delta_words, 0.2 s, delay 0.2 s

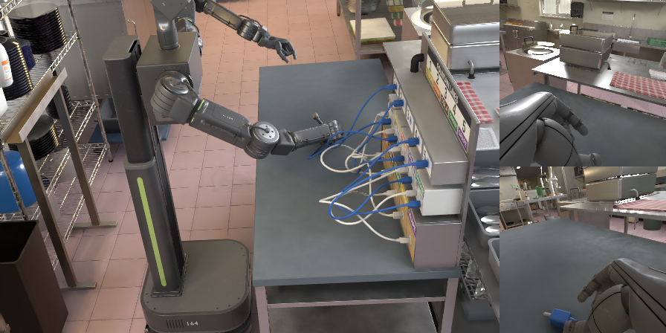R 184 1139 1893, -41 68 61, 83 0 56, 15, tips 13 20 105, 13 59 105, 5 37 62, -9 34 56, -18 33 50. L 77 935 2155, 44 71 -56, -78 -1 -62, 15, tips 13 -20 104, 13 -59 105, 5 -36 63, -8 -34 55, -18 -33 50. Base. Camera 1178, -5 55 83, 100 9 0

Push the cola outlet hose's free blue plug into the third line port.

R left 6 down 13 away 9 tipleft 1 open 1t500500500i500500500m500500499r500500500l500500500 L right 0 close 1t501500500i500500500m500500500r500500500l500500500 B500500500
